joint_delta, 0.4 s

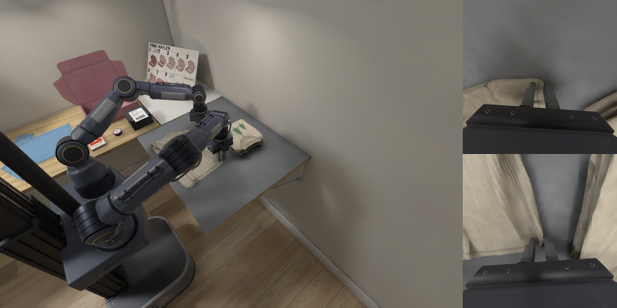R joints 4 59 29 67 -45 75 -56, 576 -109 814, -8 1 -100, 100 0 -8, 18. L joints 2 65 29 53 -49 80 -108, 623 125 813, -5 5 -100, 68 -73 -7, 19. Torso joints 430. Base. Camera 225 -729 1582, 38 57 -73, 79 -61 -7

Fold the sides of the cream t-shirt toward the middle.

R502498499509502499504487 L505494496514498499503485 B500500500
